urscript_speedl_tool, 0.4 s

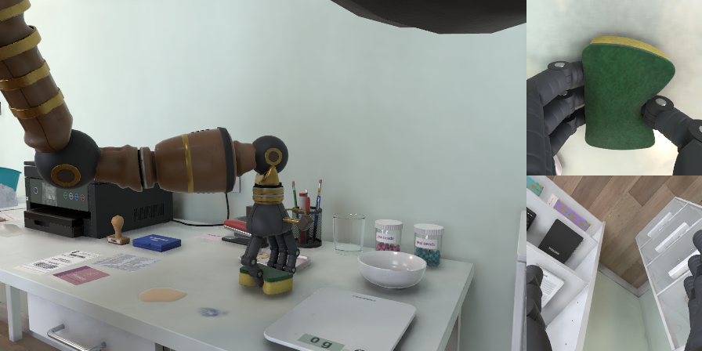R 357 53 143, 0 100 0, -21 0 98, 126, tips 0 -75 145, 23 74 147, 0 74 147, -23 74 147. L 9 273 769, 0 100 0, -67 0 -74, 30, tips 0 24 142, 23 -23 145, 0 -24 145, -23 -23 145. Camera 298, 0 10 99, 100 0 0

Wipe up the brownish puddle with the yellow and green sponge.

speedl(in_tool([0.000, 0.000, 0.000, 0.00, 0.00, 0.00]), a=5) # right
rq_move(0) # right
set_thumb([0.000, 0.000, 0.000]) # right
set_index([0.000, 0.000, 0.000]) # right
set_middle([0.000, 0.000, 0.000]) # right
set_ring([0.000, 0.000, 0.000]) # right
speedl(in_tool([0.000, 0.000, -0.006, 0.00, 0.00, 0.00]), a=5) # left
rq_move(216) # left
set_thumb([0.000, 0.042, 0.023]) # left
set_index([0.000, -0.009, 0.010]) # left
set_middle([0.000, -0.010, 0.010]) # left
set_ring([0.000, -0.012, 0.008]) # left
